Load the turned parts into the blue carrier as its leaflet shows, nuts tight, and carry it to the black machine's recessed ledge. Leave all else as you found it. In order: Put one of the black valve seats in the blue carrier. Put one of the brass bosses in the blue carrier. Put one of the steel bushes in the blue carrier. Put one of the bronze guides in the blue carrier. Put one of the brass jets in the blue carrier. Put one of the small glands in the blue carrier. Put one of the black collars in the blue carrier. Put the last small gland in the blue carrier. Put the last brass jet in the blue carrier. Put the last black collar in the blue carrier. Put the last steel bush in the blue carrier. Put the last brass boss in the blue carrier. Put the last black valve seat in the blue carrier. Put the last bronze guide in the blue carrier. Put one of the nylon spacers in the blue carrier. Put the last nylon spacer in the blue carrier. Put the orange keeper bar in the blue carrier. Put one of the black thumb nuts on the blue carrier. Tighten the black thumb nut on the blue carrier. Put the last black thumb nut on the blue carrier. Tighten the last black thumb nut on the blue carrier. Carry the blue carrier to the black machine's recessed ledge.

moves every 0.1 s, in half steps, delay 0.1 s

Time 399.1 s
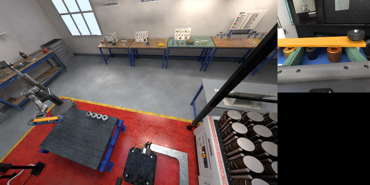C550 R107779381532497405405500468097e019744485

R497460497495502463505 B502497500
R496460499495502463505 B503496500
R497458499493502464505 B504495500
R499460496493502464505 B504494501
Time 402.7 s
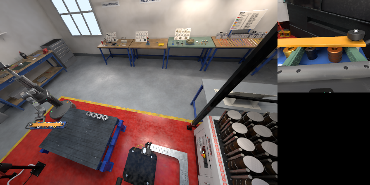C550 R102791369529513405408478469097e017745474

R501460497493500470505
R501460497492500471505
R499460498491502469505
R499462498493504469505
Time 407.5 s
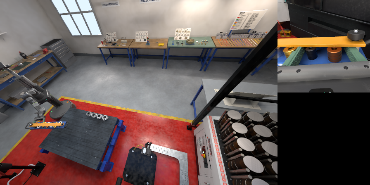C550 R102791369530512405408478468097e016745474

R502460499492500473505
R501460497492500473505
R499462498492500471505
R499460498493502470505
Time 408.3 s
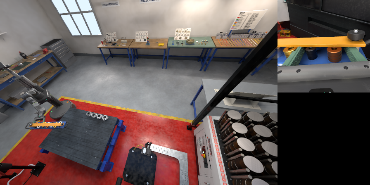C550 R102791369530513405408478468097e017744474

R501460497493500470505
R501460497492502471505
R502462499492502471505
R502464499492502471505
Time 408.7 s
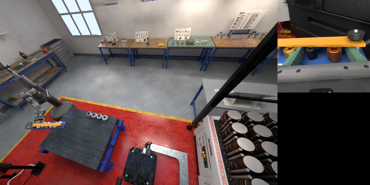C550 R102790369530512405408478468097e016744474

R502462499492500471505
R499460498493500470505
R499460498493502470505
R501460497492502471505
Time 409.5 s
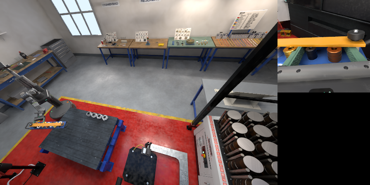C550 R102791369530513406408478468097e016744474

R502462499492500471505
R502462499492500471505
R502460499493502470505
R501462497493502470505
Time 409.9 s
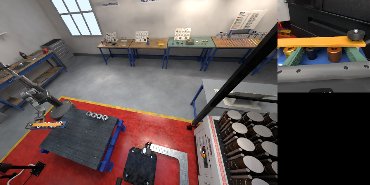C550 R102791369530512405408478468097e016744474

R501462497492500471505
R501462497492500471505
R499460498493502470505
R502460499493502470505
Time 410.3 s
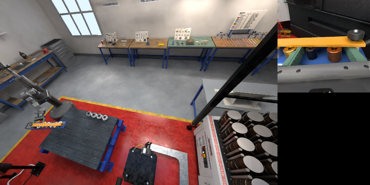C550 R102791369530513406408478468097e016744474

R502462499492500471505
R502462499492500471505
R499462498492502473505
R501460497493502470505
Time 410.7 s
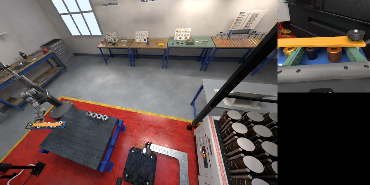C550 R102791369530513405408478468097e016744474

R502462499493502470505
R502460499491500469505
R502458499491500469505
R501456497492500467505
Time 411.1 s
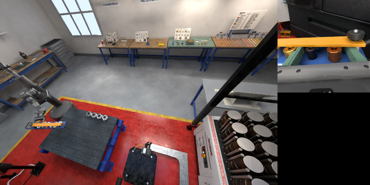C550 R102791369530512405408478468097e017744474

R499454498491502465505
R499452498491502463505
R501450497490502461505
R502448499489502459505
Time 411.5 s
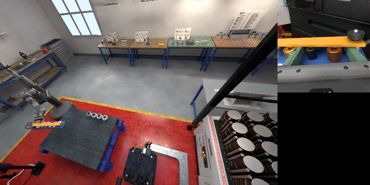C550 R102789369531510405407481468097e016744474

R500448500491502457505
R499448498491500457505
R499446498491500457505
R497446499492502454505
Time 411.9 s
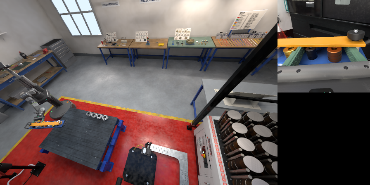C550 R102786369532505405406487468097e016744473

R497446499492502454505
R499448498490502455505
R497450499490502455505
R497450499492502456505
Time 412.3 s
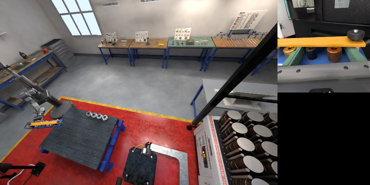C550 R102783369532500405406494468097e015743473

R497450497493502458505
R497452497492502460505
R497456497493502462505
R497460499493502462505
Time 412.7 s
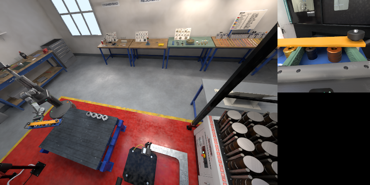C550 R102781369532497405405497468097e015743473

R497458499493502462505
R497458499495502463505
R496458499495502463505
R496460499493502464505
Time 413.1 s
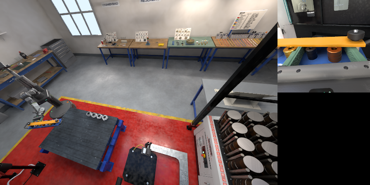C550 R102781369532497405405498468097e015743473

R497460499493502464505
R497460497493502464505
R497460497493502462505
R497460499493502462505
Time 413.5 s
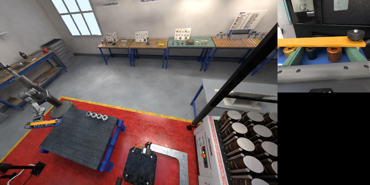C550 R102781369532497405405498468097e015743473

R497458499494502462505
R497458499495502463505
R497458499493502464505
R497460499493500464505
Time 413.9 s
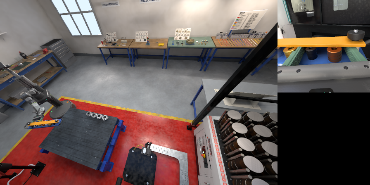C550 R102781369531497405405498469097e015743473

R499460498493500464505
R497460497493502462505
R497460497493502462505
R497460497495502463505
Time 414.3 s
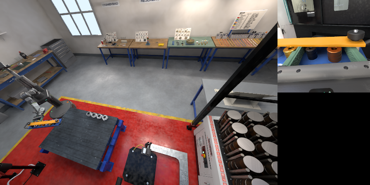C550 R102781369532497405405498468097e015743473

R497460499493502464505
R497458499493502464505
R497460499493502462505
R497458499494502462505
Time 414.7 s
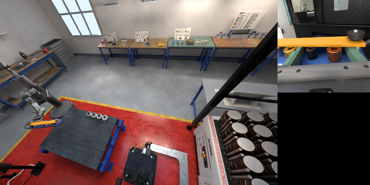C550 R102781369532497405405498468097e015743473

R497460499495502463505
R497458499493502464505
R497460497493502464505
R497460497493500462505
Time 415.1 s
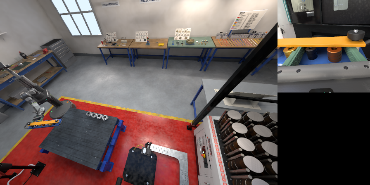C550 R102781369532497405405498469097e015743473

R497460499493502462505
R497458499493502464505
R497458499493502464505
R497460497494502462505
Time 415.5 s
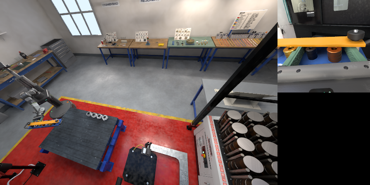C550 R102781369532497405405498468097e015744473

R497460497494502462505
R497460499493502464505
R497460499493502464505
R497460499493500464505
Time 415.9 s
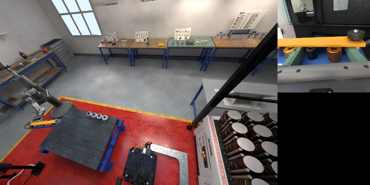C550 R102781369531497405405498469097e015744473

R497458499493500462505
R497458499493502462505
R497458497493504464505
R497460497493502464505
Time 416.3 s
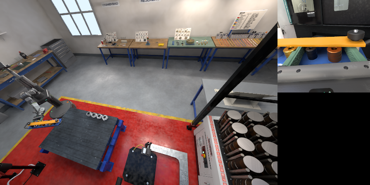C550 R102781369532497405405498468097e015743473

R497462499495502463505
R497460499495502463505
R497458499493502462505
R497458499493500462505
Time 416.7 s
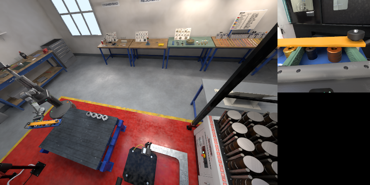C550 R102781369531497405405498469097e015744473

R497460499493500464505
R495460498493502464505
R497460497493502464505
R497460497493502462505
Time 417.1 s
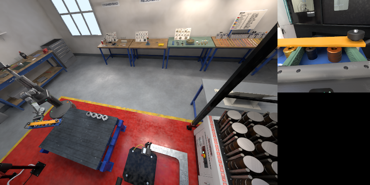C550 R102781369532497405405498468097e015743473

R497460499494502462505
R497458499495502463505
R497458499493502464505
R497460499493502464505
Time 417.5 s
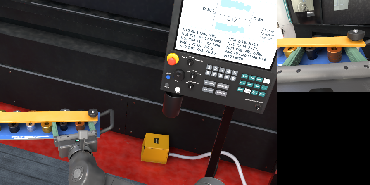C537 R464698468469497595595498531097e550661363

R503460503507502536505
R503460503508502538505
R503458501508502538505
R503458501505502536505
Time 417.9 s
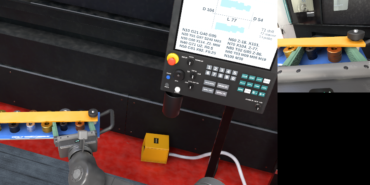C537 R464698468469497595595498530097e550661363

R503460501505502536505
R503460501508500538505
R503460501508500538505
R503458503507502536505
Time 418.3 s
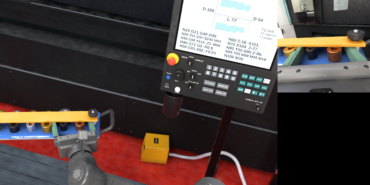C537 R464698468469497595595498531097e550661363

R503458503507504536505
R503460503507502536505
R503460501507500536505
R503460501508500538505
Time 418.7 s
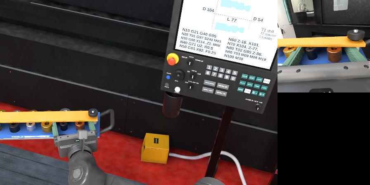C537 R464698468469497595595498531097e550661363

R503458501506502538505
R503460503505504536505
R503460501507502536505
R503460501507502536505
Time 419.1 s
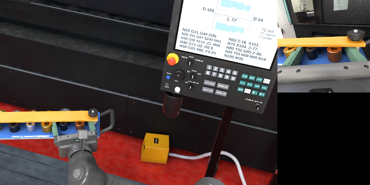C537 R464698468470497595595498530097e550661362

R503458501507502536505
R503458503508502538505
R503460501508500538505
R503460501508500538505
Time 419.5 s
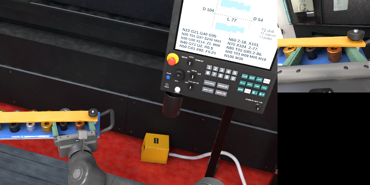C537 R464698468470497595595498530097e550661363

R503460501507502536505
R503458503505504536505
R503460503505502536505
R503460501508502538505
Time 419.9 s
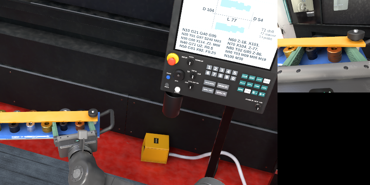C537 R464698468470497595595498530097e550661363

R503460501508502538505
R503458501507502536505
R503458501507500536505
R503460501507500536505
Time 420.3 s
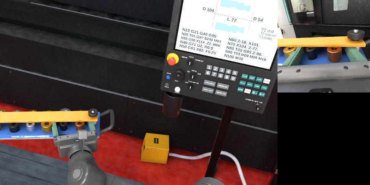C537 R464698468470497595595498530097e550661363

R503460503506502538505
R505460502506502538505
R503458501507502536505
R503460501507502536505
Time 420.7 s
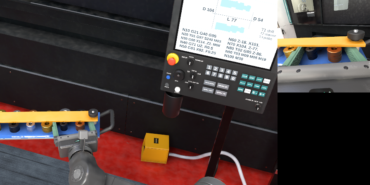C537 R464698468469497595595499531097e550661363

R503460501507502536505
R503460503507502536505
R503458503507502536505
R503460503506502538505
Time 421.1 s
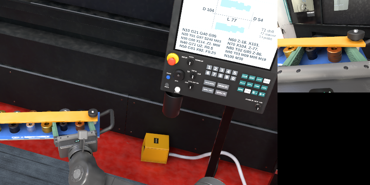C537 R464698468469497595595497531097e550661363

R503460501506502538505
R503458501508502538505
R503458501507502536505
R503460501507500536505
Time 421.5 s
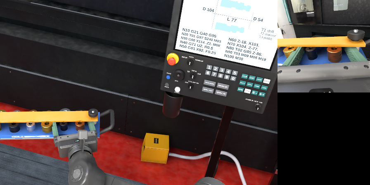C537 R464698468470497595595498530097e550661363

R503460501507500536505
R503460501508502538505
R503458503508504538505
R503460503505502536505
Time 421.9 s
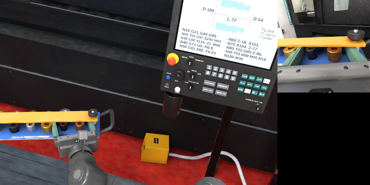C537 R464698468469497595595498531097e550661363

R503460501505502536505
R503460501507502536505
R503458501508502538505
R503460501508500538505
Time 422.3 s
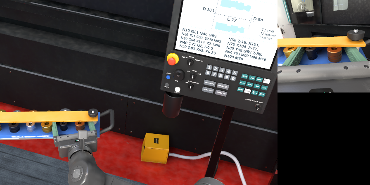C537 R464698468470497595595498530097e550661362

R503458501507500536505
R503460503507502536505
R503460503507504536505
R503460503505502536505
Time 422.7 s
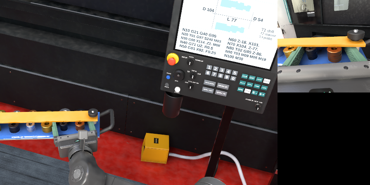C537 R464698468469497595595498531097e550661363

R503460501506500538505
R502458499508502538505
R503458501507502536505
R503460503507502536505
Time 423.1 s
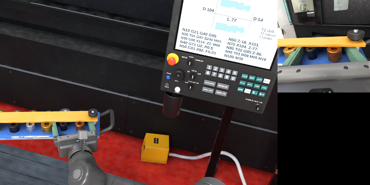C537 R463698468469497595595498530097e550661363

R503460503507502536505 B501499500
R503460501508502538505 B502498500
R503460501508502538505 B502497501
R503460503505502536505 B503496501
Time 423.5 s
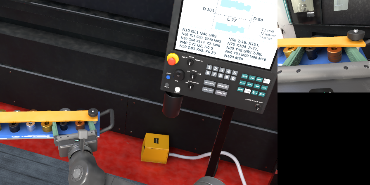C537 R463698468469497595595498531097e550661363

R505458502505502536505 B503495500
R503458503508502538505 B504495500
R503460503508502538505 B504494501
R501460502507502536505 B505494501
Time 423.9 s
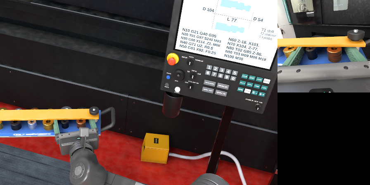C537 R464698471469497595595498530097e550661365

R503460501507500536505 B505493501
R504460500507500536505 B506493500
R504458500505502536505 B506492500
R503458503505504536505 B506492501
